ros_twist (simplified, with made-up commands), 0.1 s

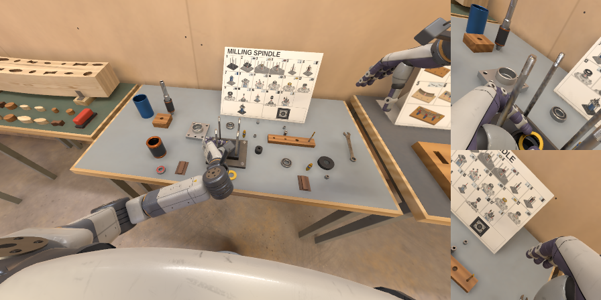R 570 -347 293, 0 0 -100, 99 17 0, 96, tips 15 -12 123, 21 106 124, 4 106 125, -13 107 122, -28 104 102. L 525 57 60, 75 -43 -50, -50 -87 0, 47, tips 15 -32 125, 16 -63 126, 4 -125 115, -15 -116 109, -31 -97 98. Camera 124 10 549, 61 8 -79, 13 -99 0

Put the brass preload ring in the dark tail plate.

right_twist: {linear: {x: 0.000, y: 0.000, z: 0.000}, angular: {x: 0.00, y: 0.00, z: 0.00}}
right_gripper: {position: 0.096}
right_thumb: {thumb_x: 0.000, thumb_y: 0.000, thumb_z: 0.000}
right_index: {index_x: 0.000, index_y: 0.000, index_z: 0.000}
right_middle: {middle_x: 0.000, middle_y: 0.000, middle_z: 0.000}
right_ring: {ring_x: 0.000, ring_y: 0.000, ring_z: 0.000}
right_little: {little_x: 0.000, little_y: 0.000, little_z: 0.000}
left_twist: {linear: {x: -0.006, y: 0.005, z: -0.017}, angular: {x: 0.00, y: 0.00, z: 0.00}}
left_gripper: {position: 0.032}
left_thumb: {thumb_x: 0.000, thumb_y: 0.000, thumb_z: 0.000}
left_index: {index_x: 0.000, index_y: 0.000, index_z: 0.000}
left_middle: {middle_x: 0.000, middle_y: 0.000, middle_z: 0.000}
left_ring: {ring_x: 0.000, ring_y: 0.000, ring_z: 0.000}
left_little: {little_x: 0.000, little_y: 0.000, little_z: 0.000}
